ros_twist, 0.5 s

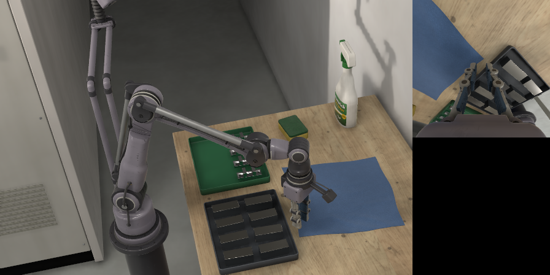R 430 -146 70, 1 0 -100, -77 -64 -1, 20. Camera 119 -1262 1312, 6 77 -63, 98 -17 -10

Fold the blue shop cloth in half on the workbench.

twist: {linear: {x: 0.008, y: 0.004, z: -0.068}, angular: {x: 0.00, y: 0.00, z: 0.00}}
gripper: {position: 0.020}
